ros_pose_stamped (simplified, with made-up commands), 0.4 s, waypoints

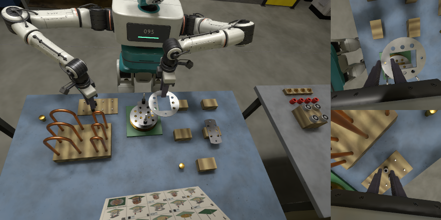R 362 -293 70, 0 0 -100, -77 -64 0, 27. L 372 69 194, 0 1 -100, 100 3 0, 32. Base. Camera 898 -77 872, -52 18 -84, 11 98 15
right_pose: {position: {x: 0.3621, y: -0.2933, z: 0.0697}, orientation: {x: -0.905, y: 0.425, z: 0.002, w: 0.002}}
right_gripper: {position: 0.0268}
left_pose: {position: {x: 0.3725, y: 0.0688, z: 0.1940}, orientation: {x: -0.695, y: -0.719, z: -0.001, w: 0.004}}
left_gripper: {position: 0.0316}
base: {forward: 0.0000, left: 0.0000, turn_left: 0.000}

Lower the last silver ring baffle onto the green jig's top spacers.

right_pose: {position: {x: 0.3620, y: -0.2931, z: 0.0698}, orientation: {x: -0.905, y: 0.425, z: 0.002, w: 0.002}}
left_pose: {position: {x: 0.3686, y: -0.0205, z: 0.1896}, orientation: {x: -0.694, y: -0.720, z: -0.018, w: -0.014}}
left_gripper: {position: 0.0204}
base: {forward: 0.0001, left: 0.0000, turn_left: 0.000}
